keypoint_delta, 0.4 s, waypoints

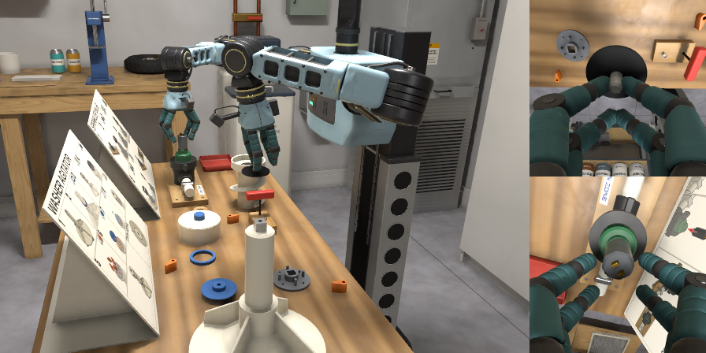R -241 408 1351, 0 100 -1, -83 0 -56, 38, tips 18 -27 131, 19 27 131, -19 27 131, -19 -27 131. L 6 337 948, 20 98 6, -27 0 96, 6, tips 19 9 130, 19 -13 130, -19 -7 130, -19 4 130. Base. Camera 568, 1 37 93, 100 -2 0

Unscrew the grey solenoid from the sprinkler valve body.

R514500505505499458495500541t500500500i500500500m500500500r500501500 L500500500502500494499500505t500487494i500521489m500520489r500481488 B500500500
